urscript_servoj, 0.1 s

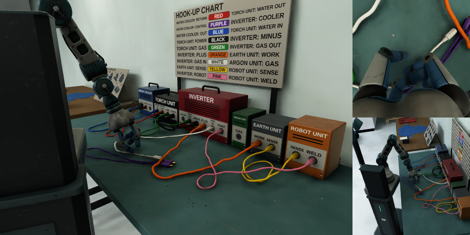R joints -34 111 28 134 13 -1 143, 202 -273 25, -15 -36 -92, -76 64 -13, 25, tips 0 -23 157, -12 0 129, 0 22 157, 23 0 97. Torso joints 597. Base. Camera -663 -192 391, 92 -28 -28, -30 -95 -2
servoj([-0.5960, 1.9375, 0.4835, 2.3460, 0.2354, -0.0197, 2.4923])
rq_move(215)
set_thumb([0.000, -0.023, 0.157])
set_index([-0.012, 0.000, 0.129])
set_middle([0.000, 0.022, 0.157])
set_ring([0.023, 0.000, 0.097])
set_torso([0.597])
set_base([0.000, 0.000, 0.0000])

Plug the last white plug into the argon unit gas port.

servoj([-0.6044, 1.8653, 0.4947, 2.3265, 0.2552, 0.0111, 2.5748])
rq_move(214)
set_index([-0.013, 0.000, 0.128])
set_middle([0.000, 0.023, 0.157])
set_ring([0.024, 0.000, 0.099])
set_base([0.000, 0.000, 0.0001])
